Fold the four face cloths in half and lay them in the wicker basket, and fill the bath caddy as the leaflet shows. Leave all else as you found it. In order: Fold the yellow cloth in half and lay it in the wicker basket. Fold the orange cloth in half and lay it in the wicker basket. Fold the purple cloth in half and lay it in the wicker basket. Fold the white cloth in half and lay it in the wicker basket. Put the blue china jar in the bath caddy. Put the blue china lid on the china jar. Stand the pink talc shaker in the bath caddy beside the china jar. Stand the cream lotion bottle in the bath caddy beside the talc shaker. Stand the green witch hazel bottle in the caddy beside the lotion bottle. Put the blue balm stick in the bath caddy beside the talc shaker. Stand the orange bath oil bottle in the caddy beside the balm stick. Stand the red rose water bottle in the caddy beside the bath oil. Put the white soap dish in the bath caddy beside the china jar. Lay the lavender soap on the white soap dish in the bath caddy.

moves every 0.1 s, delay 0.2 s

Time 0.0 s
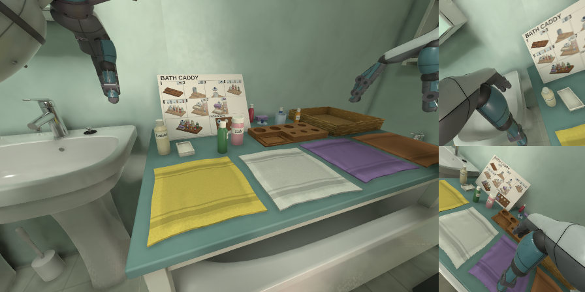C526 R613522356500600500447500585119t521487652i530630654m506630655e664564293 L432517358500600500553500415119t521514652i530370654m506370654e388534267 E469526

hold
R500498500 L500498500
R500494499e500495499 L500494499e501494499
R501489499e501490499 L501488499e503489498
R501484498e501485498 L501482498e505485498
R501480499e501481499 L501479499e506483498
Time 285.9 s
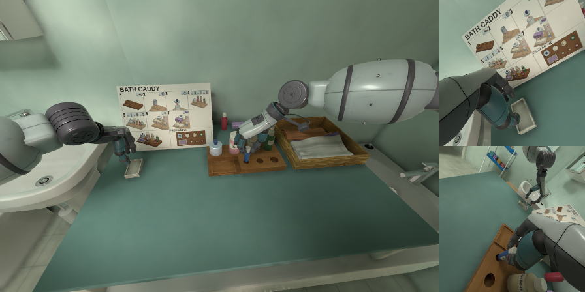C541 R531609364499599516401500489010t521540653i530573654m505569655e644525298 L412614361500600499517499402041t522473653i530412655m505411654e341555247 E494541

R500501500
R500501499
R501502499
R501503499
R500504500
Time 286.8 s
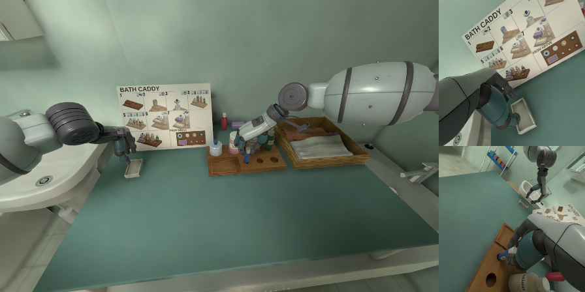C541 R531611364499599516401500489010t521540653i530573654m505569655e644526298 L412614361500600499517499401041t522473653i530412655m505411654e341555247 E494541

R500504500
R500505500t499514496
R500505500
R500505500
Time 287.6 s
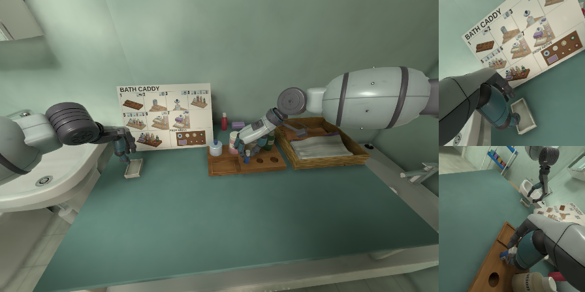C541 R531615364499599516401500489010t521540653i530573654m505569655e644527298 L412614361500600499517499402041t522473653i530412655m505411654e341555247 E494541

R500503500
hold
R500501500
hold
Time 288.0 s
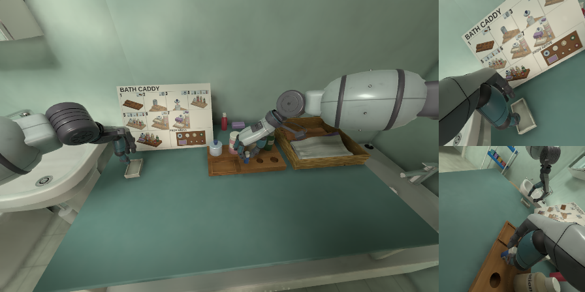C541 R531616364499599516401500489010t521540653i530573654m505569655e643528299 L412614361500600499517499402041t522473653i530412655m505411654e341555247 E494541

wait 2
R500499500t500507498i500496499m501497499
R500498500t501500500i500499500m500499500
Rt500499500i500501500m500501500
hold
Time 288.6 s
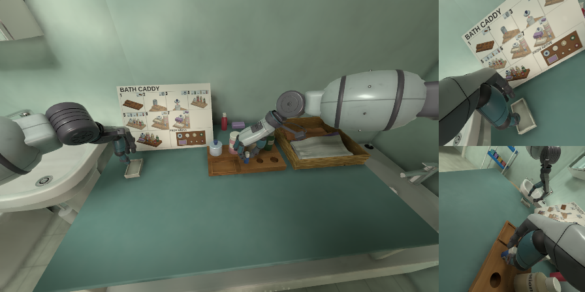C541 R531616364499599516401500489011t521540653i530573654m505569655e643528299 L412614361500600499517499401041t522473653i530412655m505411654e341555247 E494541

Rt499500500i500501500m500501500
R500499500t500499500i500501500m500501500
R500494500t500495500i500505500m500506500
R500489499t500491499i500510500m500512499
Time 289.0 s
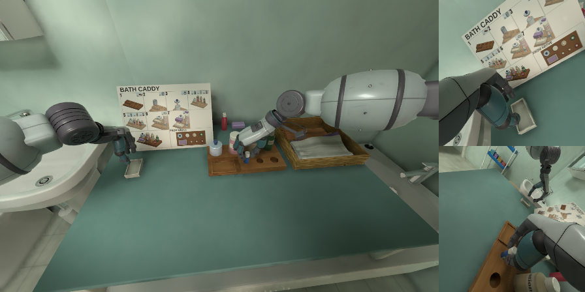C541 R531616364499599516401500489014t521538653i530575654m505571655e643528299 L412614361500600499517499402041t522473653i530412655m505411654e341555247 E494541

R500491499t500490500i500512500m501516499
hold
Rt500498500i500503500m501506500
hold
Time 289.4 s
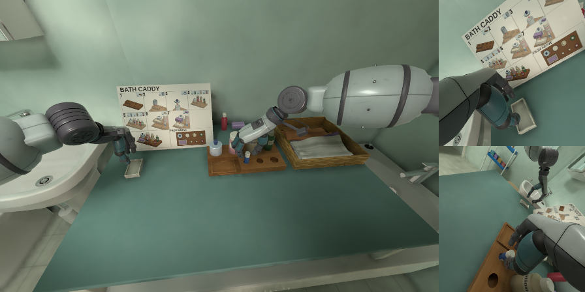C541 R531613364499599516401500489035t521529653i530585654m505584654e644526298 L412614361500600499517499401041t522473653i530412655m505411654e341555247 E494541

Rt501500500i500501500m500501500
R500496500
R500491499
R500483499
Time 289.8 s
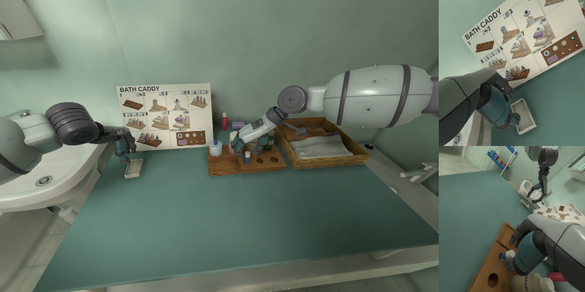C541 R531613364499599516401500489039t521528653i530587654m506588654e644526298 L412614361500600499517499402041t522473653i530412655m505411654e341555247 E494541

R501476500
R505467501
R509462502
R514467504500501500500e508494489
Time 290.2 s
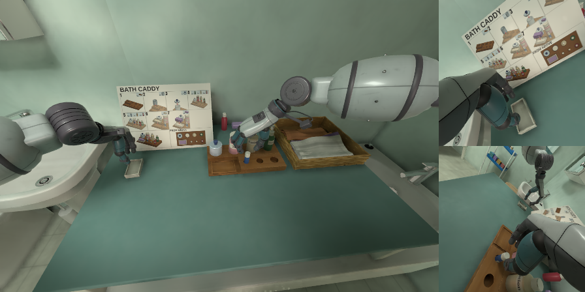C541 R532605364499599516401500489040t522528653i530588654m506588654e645524297 L412614361500600499517499401041t522473653i530412655m505411654e341555247 E494541

R518476509e508501491
R526484517e506501493
R531487525e505500494
R534491530499501500500e502502498
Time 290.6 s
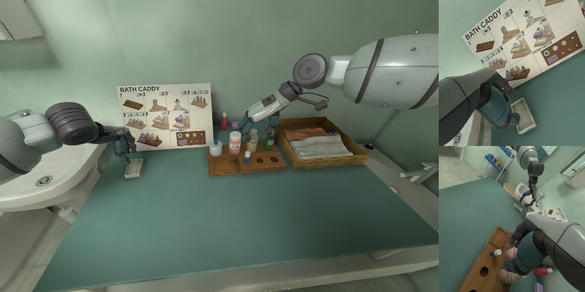C541 R538592367499599516400500490040t522528653i530588654m506588654e648521292 L412614361500600499517499401041t522473653i530412655m505411654e341555247 E494541

R533493534e499503502
R529497535e496504506
R526502536
R525504538
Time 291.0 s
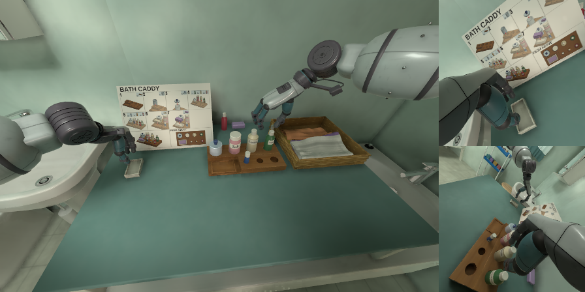C541 R550588378498599515400500491040t522528653i530588654m506588654e649522291 L412614361500600499517499401041t522473653i530412655m505411654e341555247 E494541

R525506540
R522507540
R518510537501501499500
R513516531
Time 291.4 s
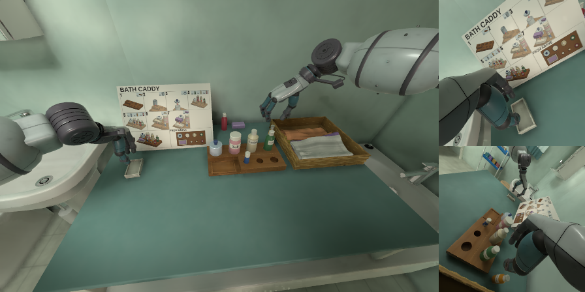C541 R562589394498599515400499491040t522528653i530588654m506588654e645524297 L412614361500600499517499402041t522473653i530412655m505411654e341555247 E494541

R508524524
R504531516500501500500
R503534510
R502532504501501499500
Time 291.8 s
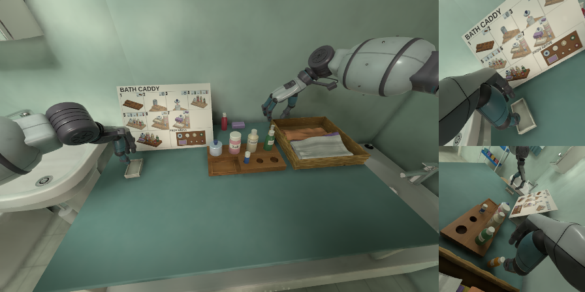C541 R568598408498599515400500492040t522528653i530588654m506588654e638528304 L412614361500600499517499402041t522473653i530412655m505411654e341555247 E494541

R500526501
R499519499
R499513499
R500509499
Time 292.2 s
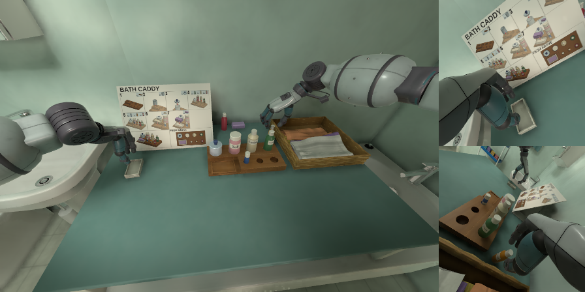C541 R568610410499599515400500493040t522528653i530588654m506588654e636533307 L412614361500600499517499401041t522473653i530412655m505411654e341555247 E494541

R500505499
hold
hold
R501499501t500502500i500499500m500499500
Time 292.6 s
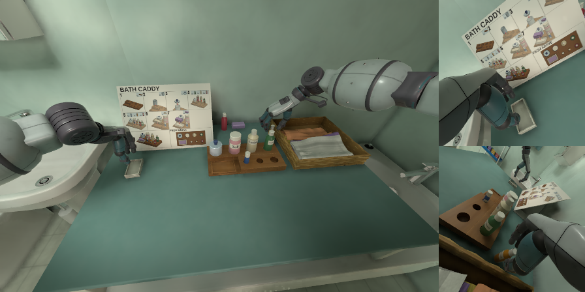C541 R568613409499599515400500493040t522528653i530588654m506588654e636535307 L412614361500600499517499402041t522473653i530412655m505411654e341555247 E494541

R502499501t500505500i500496500m500495500
R501499501
Rt500505500i500496500m500495500
Rt500504500i500496500m500495500
Rt500504500i500496500m500495500
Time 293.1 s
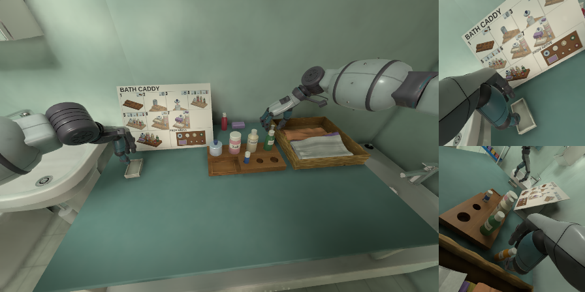C541 R568613410499599515400500493035t522531653i530586654m506586654e636535307 L412614361500600499517499402041t522473653i530412655m505411654e341555247 E494541

Rt499504500i500496500m500495500
Rt499504500i500496500m500495500
Rt500504500i500496500m500495500
Rt500504500i500495500m500495500
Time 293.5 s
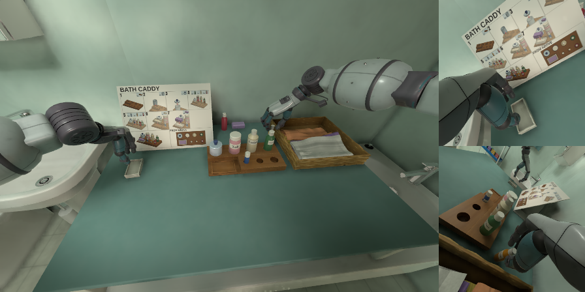C541 R568613410499599515400500493023t522536653i530581654m506579654e636535307 L412614361500600499517499402041t522473653i530412655m505411654e341555247 E494541

Rt500504500i500495500m500495500
Rt500504500i500495500m500495500
Rt500504500i500495500m500495500
Rt500499500i500500499m500495500
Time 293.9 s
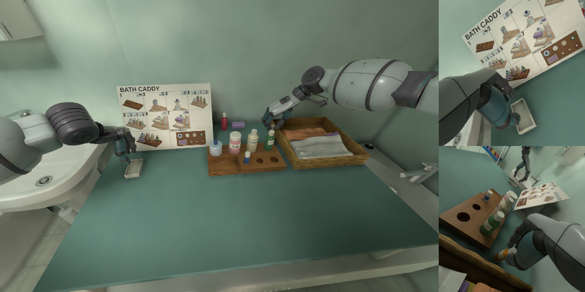C541 R568613410499599515400500493014t522540653i530576655m506574654e636535307 L412614361500600499517499402041t522473653i530412655m505411654e341555247 E494541

Rt500504499i500498499m500499499
Rt501510497i500495498m500499498
Rt501513496i500494498
Rt501511497m500498499
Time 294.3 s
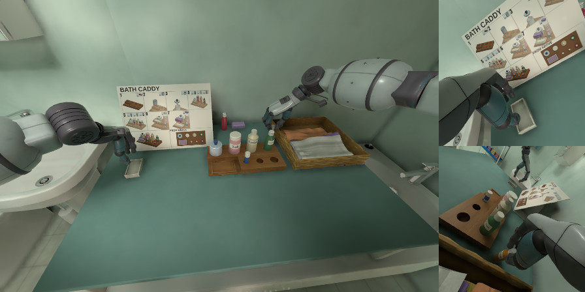C541 R568613410499599515400500493010t521540654i530573654m506569655e636535307 L412614361500600499517499402041t522473653i530412655m505411654e341555247 E494541

Ri500494498m500496498
Rt501508498m500496499
hold
hold
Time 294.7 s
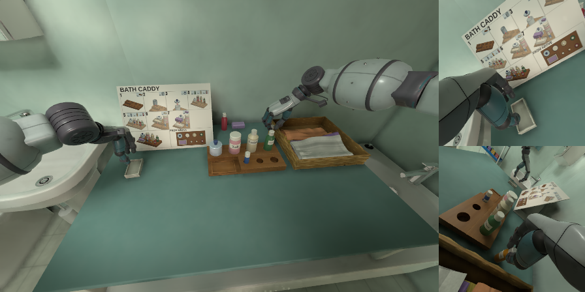C541 R568613410499599515400500493008t522544653i530573654m506571654e636535307 L412614361500600499517499402041t522473653i530412655m505411654e341555247 E494541

R500499500t501509497
R500497500
R500493499t501510497i499494498
R500489499m501496498
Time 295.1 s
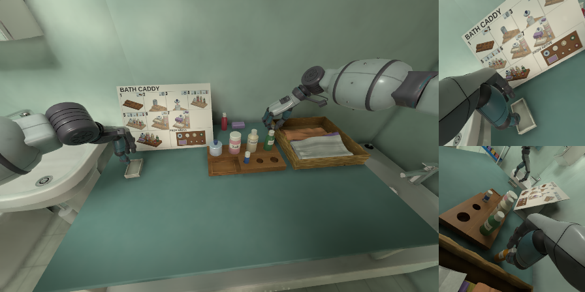C541 R568613410499599515400500493007t522543653i530572654m505570655e636535307 L412614361500600499517499402041t522473653i530412655m505411654e341555247 E494541

R500485500i499493498
R499482500t501511497
R500477499
R501473496
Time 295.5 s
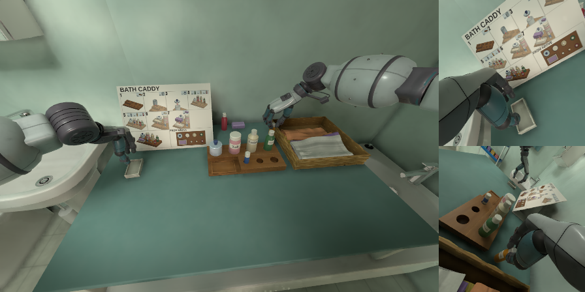C541 R568609410499599515400500493007t522543653i530572654m506570654e636533307 L412614361500600499517499401041t522473653i530412655m505411654e341555247 E494541

R504471489
R506470482500499501500t501512497i500492498m500495498
R506479475
R505490471t501513496
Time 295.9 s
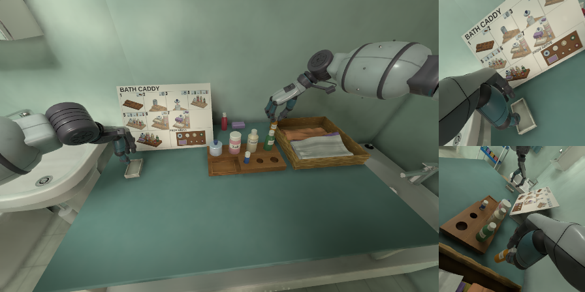C541 R569599408499599516400500493007t522543653i530572654m506570654e638528304 L412614361500600499517499401041t522473653i530412655m505411654e341555247 E494541

R505497466i499492497
R505499463499499500500
R503501462
R500503463e520507475
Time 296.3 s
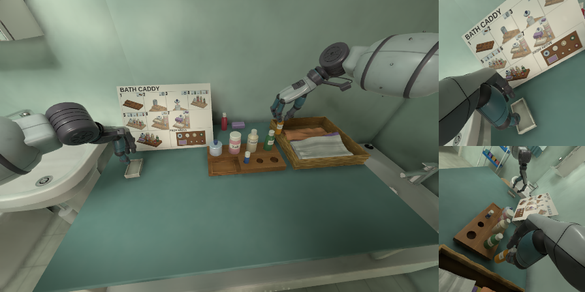C541 R571592396498599516400500492007t522544653i530572655m506570655e647526294 L412614361500600499517499401041t522473653i530412655m505411654e341555247 E494541

R494503465e516506479
R489502466
R483502470500499500500
R479503475
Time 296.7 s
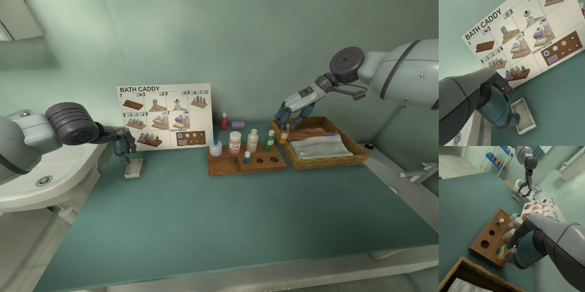C541 R572593382499599516400500491007t521544653i530572654m506570655e656527284 L412614361500600499517499401041t522473653i530412655m505411654e341555247 E494541

R473505482
R468507488499499501500
R464509491
R464509493
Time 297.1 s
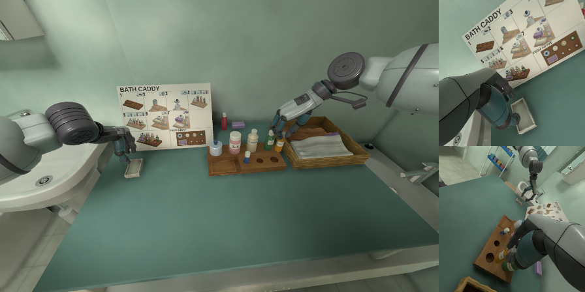C541 R562594369499599516400500491007t522544653i530572654m506570655e658527280 L412614361500600499517499401041t522473653i530412655m505411654e341555247 E494541

R473509495
R484509497
R493510499
R496511501e499506503
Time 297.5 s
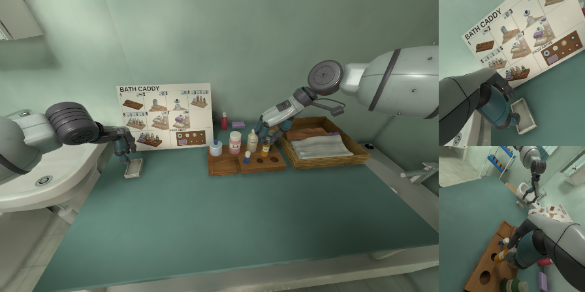C541 R549598366498599515401500490007t522544653i530572654m506570655e654525286 L412614361500600499517499402041t522473653i530412655m505411654e341555247 E494541

R498510502e500507502
R499507502
R500503501
hold
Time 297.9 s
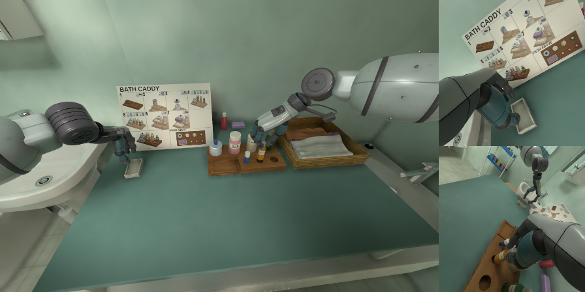C541 R546602366498599515401500490007t522544653i530572654m506570655e652527288 L412614361500600499517499401041t522473653i530412655m505411654e341555247 E494541

hold
R500499500
hold
R501501500499500501500
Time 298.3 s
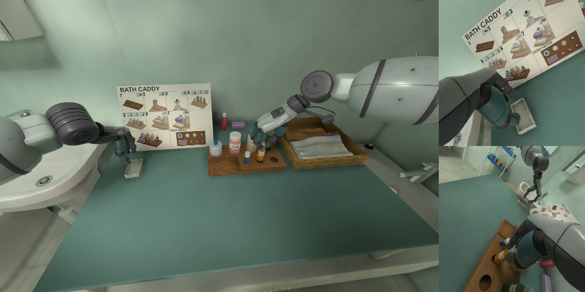C541 R546603366498599515401499490007t522544653i530572654m506570655e652528288 L412614361500600499517499401041t522473653i530412655m505411654e341555247 E494541

R502502500
R503503500498500502500
R502502500498500502500
R501502500498500501500
hold
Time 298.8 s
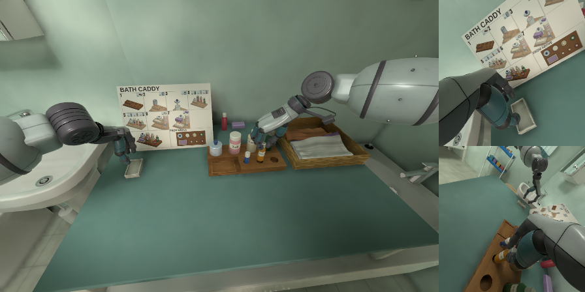C541 R547604366496599514401498490007t522544653i530572654m506570655e653528288 L412614361500600499517499401041t522473653i530412655m505411654e341555247 E494541

hold
hold
hold
R500501500
